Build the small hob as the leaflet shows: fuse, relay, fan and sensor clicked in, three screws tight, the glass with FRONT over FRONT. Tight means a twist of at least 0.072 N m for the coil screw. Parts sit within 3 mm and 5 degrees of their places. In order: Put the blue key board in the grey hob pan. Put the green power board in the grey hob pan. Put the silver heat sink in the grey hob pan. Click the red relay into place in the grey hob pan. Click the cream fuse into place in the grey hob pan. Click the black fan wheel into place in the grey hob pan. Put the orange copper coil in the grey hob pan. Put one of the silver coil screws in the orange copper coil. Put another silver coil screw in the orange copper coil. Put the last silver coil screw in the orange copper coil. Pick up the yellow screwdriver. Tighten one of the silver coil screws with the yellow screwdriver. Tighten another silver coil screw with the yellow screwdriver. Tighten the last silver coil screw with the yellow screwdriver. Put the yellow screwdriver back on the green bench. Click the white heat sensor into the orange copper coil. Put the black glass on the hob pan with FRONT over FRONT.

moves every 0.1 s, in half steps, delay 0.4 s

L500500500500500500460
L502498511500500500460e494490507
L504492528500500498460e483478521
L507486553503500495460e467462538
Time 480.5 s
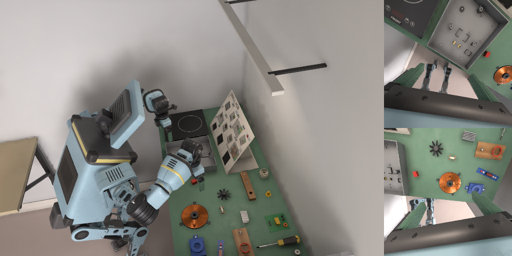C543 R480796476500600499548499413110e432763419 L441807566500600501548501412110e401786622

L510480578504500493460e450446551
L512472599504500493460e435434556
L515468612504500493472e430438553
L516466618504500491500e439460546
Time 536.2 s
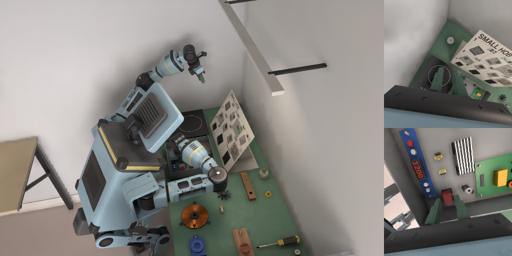C543 R460852544500600500599500513031e506805483 L493780648526596513546500411022e414767632

R561506420
R564508419
R564508419
R564508419
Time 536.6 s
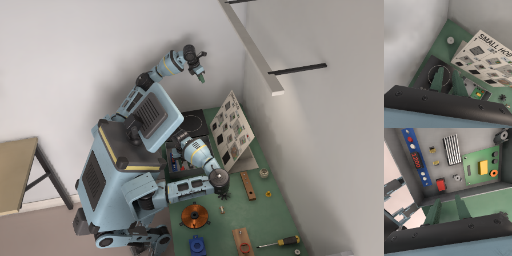C543 R467844534500600500599500513029e509802468 L493780648526596513546500411022e414767632

R564508419
R564508419498498499500e466504394
R564508419e460500402
R564506419e454500408
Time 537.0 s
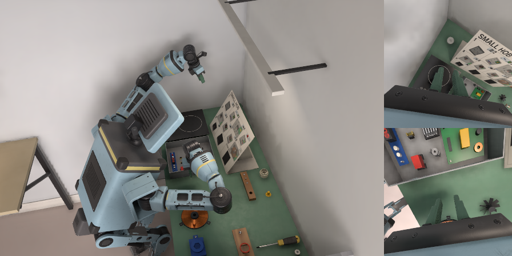C543 R481846516500600500599500513029e506805443 L493780648526596513546500411022e414767632

R564506419
R564508419
R555516429
R544524443
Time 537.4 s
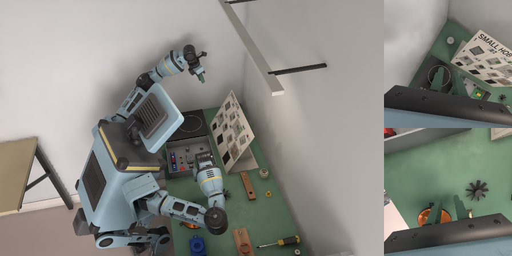C543 R495848498500600500599500514029e498806421 L493780648526596513546500411022e414767632

R531534462
R516540479
R507536490
R502526496
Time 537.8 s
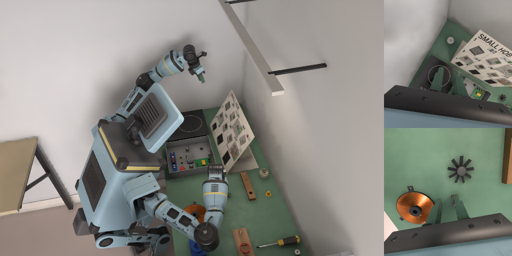C543 R507850482500600500599500514029e488807408 L493780648526596513546500411022e414767632

R500516500
hold
hold
hold
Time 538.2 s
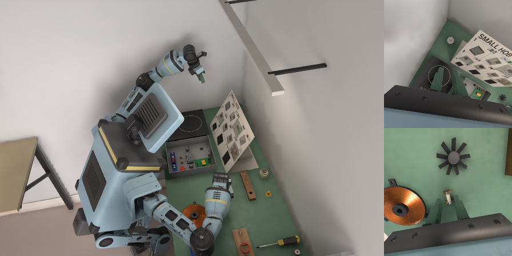C543 R511858478500600500599500514029e486808406 L493780648526596513546500411022e414767632

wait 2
R499510497500498500494
R499520493
R501520494
R501514498
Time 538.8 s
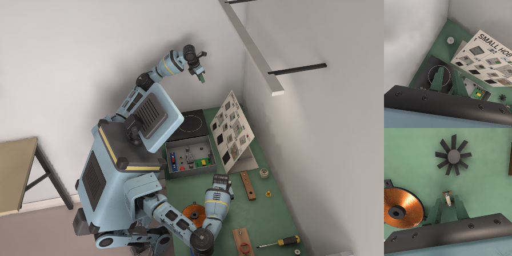C543 R510859478500600500599500514029e486809406 L493780648526596513546500411022e414767632

R500508500
hold
hold
R500500500502502501477
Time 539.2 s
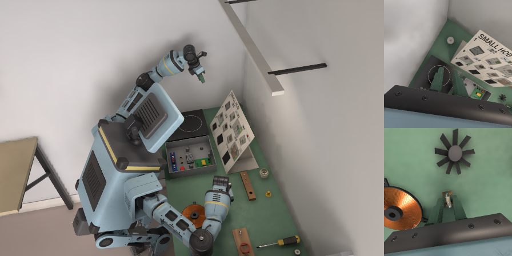C543 R511863477500600500599500515023e485809405 L493780648526596513546500411022e414767632

hold
R500500500500500500500
hold
R499498502
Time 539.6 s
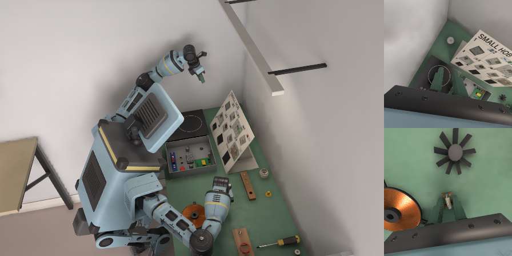C543 R510863477500600500599500514016e485810405 L493780648526596513546500411022e414767632

R499486502
R500472500
R501460498
R500454500
R500462500
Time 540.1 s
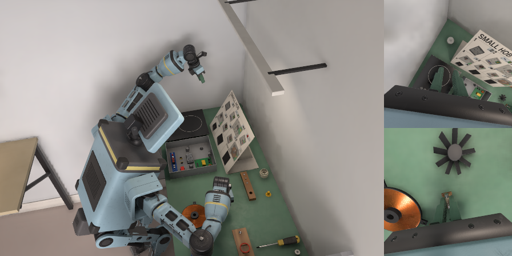C543 R510863477500600500599500514009e485809405 L494780648526596513546500411022e414767632

R500476500
R500488500
hold
hold
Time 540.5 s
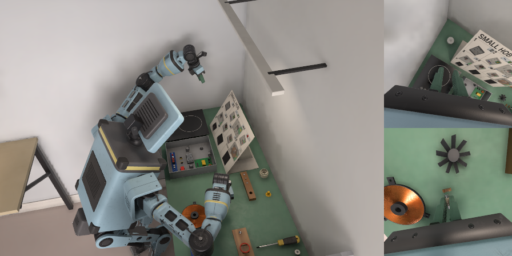C543 R510854477500600500599500514009e485808405 L493780648526596513546500411022e414767632

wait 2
R491494514e510492511
R481488531
R467478553
R456474570
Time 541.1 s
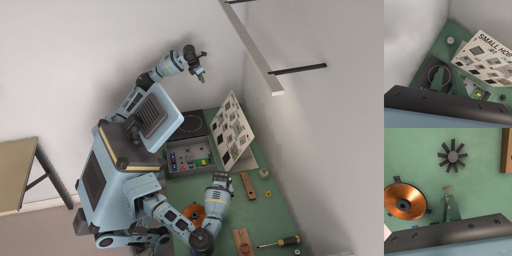C543 R510852477500600500599500514009e486807405 L493780648526596513546500411022e414767632

R450472580
R447474586
R445478589
R443486590e545486598
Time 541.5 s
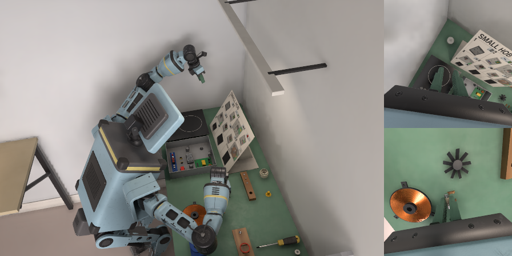C543 R505849485500600500599500514009e492806413 L493780648526596513546500411022e414767632

R443494590
R443500588
R443506588
R444506591
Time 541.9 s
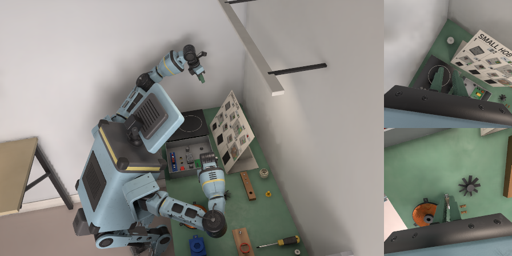C543 R494843504500600500599500514009e503804433 L493780648526596513546500411022e414767632

R444506591e506494615
R444508591500498500500e499492612
R443508588e489492609
R443506588
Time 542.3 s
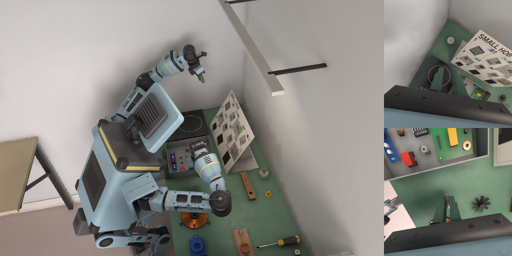C543 R481844524500600500599500514009e509803457 L494780648526596513546500411022e414767632

R447506586
R450508578
R459504565
R467502551
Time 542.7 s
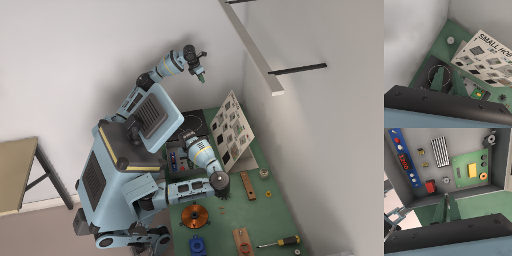C543 R469845544500600499599500515009e507802482 L493780648526596513546500411022e414767632

R480502535
R488502521
hold
R497500501
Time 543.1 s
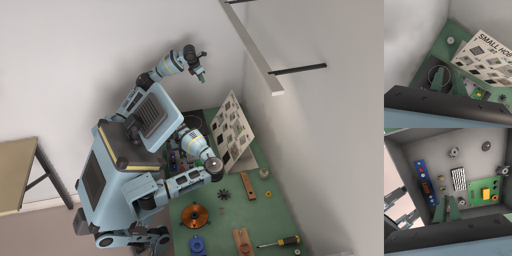C543 R460846560500600499599500515009e501802499 L493780648526596513546500411022e414767632

hold
hold
hold
R500516500
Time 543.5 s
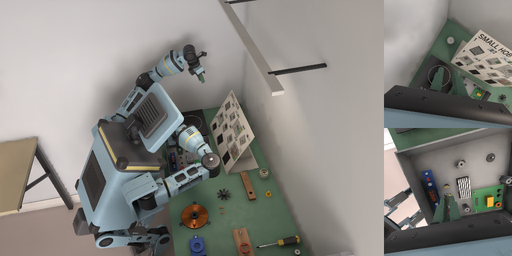C543 R457847564500600500599500515009e500802501 L493780648526596513546500411022e414767632

R499534502
R499544502
R500544500e501516498
R500536500
R500526500
